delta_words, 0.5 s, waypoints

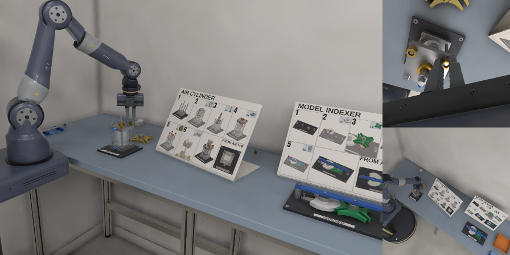R -244 394 1323, -1 100 0, 99 0 12, 12. Base. Camera 523, 1 30 96, 100 -5 0

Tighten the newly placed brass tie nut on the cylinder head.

R right 1 cw 51 open 15 B500500500
